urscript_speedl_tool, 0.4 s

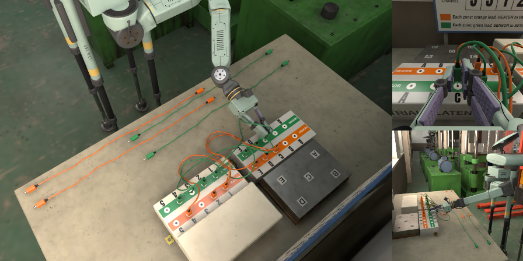R 244 905 546, 59 20 -78, -80 0 -60, 13. Base. Camera 1009, 1 86 52, 100 -1 0

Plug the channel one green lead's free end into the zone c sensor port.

speedl(in_tool([-0.018, -0.001, 0.005, 0.00, 0.00, 0.00]), a=5)
rq_move(254)
set_base([0.000, 0.000, 0.000])
